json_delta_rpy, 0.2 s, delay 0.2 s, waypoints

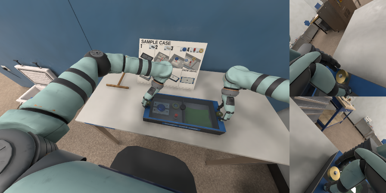R 436 -306 920, -1 0 -100, -100 -5 1, 49, tips 13 8 105, 17 70 106, 4 69 105. L 418 84 921, -1 0 -100, 89 -46 -1, 48, tips 13 -9 104, 18 -70 105, 4 -70 105. Base. Head 14 49. Camera 114 18 1400, 57 16 -80, 25 -97 -2

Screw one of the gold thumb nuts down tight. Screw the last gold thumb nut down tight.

{"right": {"position": {"x": -4.2, "y": -8.7, "z": 31.7}, "rotation": {"roll": 4.1, "pitch": -0.9, "yaw": -7.1}, "grip": 0.69, "thumb": {"thumb_x": 0.0, "thumb_y": -3.0, "thumb_z": 0.0}, "index": {"index_x": 0.0, "index_y": 3.3, "index_z": 0.0}, "middle": {"middle_x": 0.0, "middle_y": 2.9, "middle_z": 0.0}}, "left": {"position": {"x": -5.3, "y": 11.7, "z": 31.5}, "rotation": {"roll": -0.2, "pitch": -0.6, "yaw": 8.1}, "grip": 0.67, "thumb": {"thumb_x": -0.1, "thumb_y": 3.4, "thumb_z": 0.0}, "index": {"index_x": 0.0, "index_y": -3.1, "index_z": 0.0}, "middle": {"middle_x": 0.0, "middle_y": -3.6, "middle_z": 0.0}}, "base": {"forward": 0.0, "left": -0.1, "turn_left": 0.0}, "head": {"pan": -0.3, "tilt": 0.1}}
